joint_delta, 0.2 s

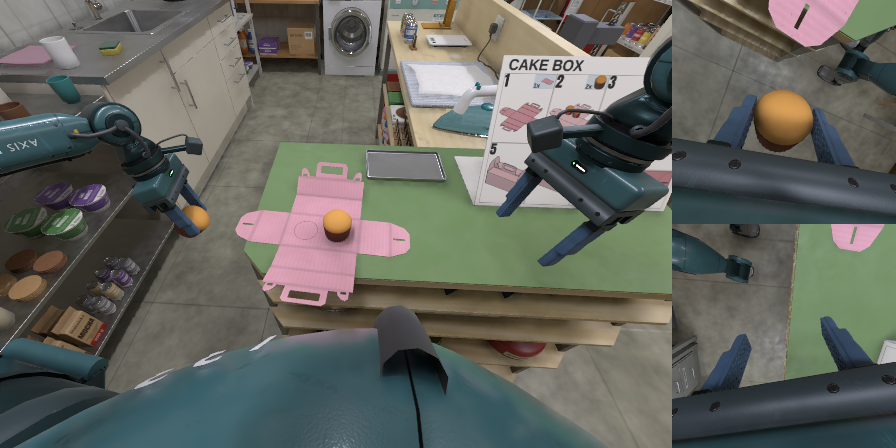R joints 119 54 -111 116 -66 80 -59, 385 -194 1044, -7 16 -99, 90 43 0, 77. L joints 89 78 -100 101 -78 73 -49, 412 373 915, -1 -27 -96, -94 -34 10, 58. Torso joints 405. Base. Head 12 49. Camera 105 15 1329, 64 13 -76, 20 -98 0

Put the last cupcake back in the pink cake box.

L518512529517526525419495 B500500500 E500500
